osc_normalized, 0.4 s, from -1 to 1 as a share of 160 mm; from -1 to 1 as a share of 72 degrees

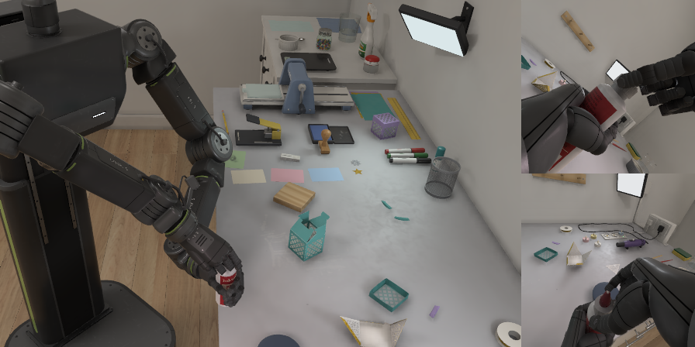R 541 31 948, 1 49 -87, 100 -2 0, 24, tips 13 14 105, 13 64 106, 5 36 62, -8 34 55, -18 33 50. L 570 2 895, 70 -71 11, -70 -70 -13, 0, tips 13 -37 99, 18 -42 103, 4 -35 99, -9 -35 99, -23 -41 89. Camera 1042 -528 1685, -50 65 -57, 76 64 6

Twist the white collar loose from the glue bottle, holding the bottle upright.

[-0.002, -0.006, -0.005, -0.002, 0.001, -0.015, 0.40, 0.000, 0.000, 0.000, 0.000, 0.000, 0.000, 0.000, 0.000, 0.000, 0.000, 0.000, 0.000, 0.000, 0.000, 0.000, 0.001, 0.006, 0.001, -0.005, 0.001, 0.016, 1.00, 0.000, 0.000, 0.000, 0.000, 0.000, 0.000, 0.000, 0.000, 0.000, 0.000, 0.000, 0.000, 0.000, 0.000, 0.000]
